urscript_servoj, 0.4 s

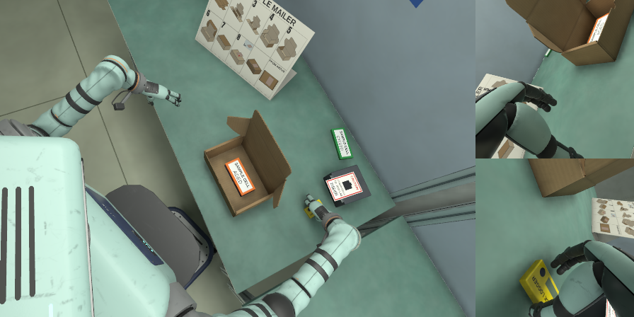R joints 24 27 -1 66 86 -82 -72, 519 -310 22, 34 -7 -94, 20 98 -1, 55, tips 13 6 104, 18 74 105, 3 73 105. L joints -3 33 7 121 82 -89 -8, 380 297 138, 17 0 -99, -70 70 -12, 74, tips 12 4 105, 18 -83 106, 3 -83 105. Torso joints 391. Base. Camera 136 -134 971, 32 14 -94, 69 -71 12
servoj([0.4182, 0.4739, -0.0148, 1.1478, 1.5054, -1.4258, -1.2564]) # right
rq_move(82) # right
set_thumb([0.013, 0.006, 0.104]) # right
set_index([0.018, 0.074, 0.105]) # right
set_middle([0.003, 0.073, 0.105]) # right
servoj([-0.0534, 0.5811, 0.1243, 2.1071, 1.4328, -1.5532, -0.1331]) # left
rq_move(20) # left
set_thumb([0.012, 0.004, 0.105]) # left
set_index([0.018, -0.083, 0.106]) # left
set_middle([0.003, -0.083, 0.105]) # left
set_torso([0.391])
set_base([0.000, 0.000, 0.0000])

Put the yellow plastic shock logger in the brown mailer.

servoj([0.4220, 0.4655, -0.0150, 1.1212, 1.4990, -1.4093, -1.2822]) # right
rq_move(130) # right
set_thumb([0.013, 0.014, 0.104]) # right
set_index([0.018, 0.066, 0.105]) # right
set_middle([0.003, 0.065, 0.105]) # right
set_thumb([0.012, 0.005, 0.104]) # left
set_base([0.000, 0.000, 0.0005])
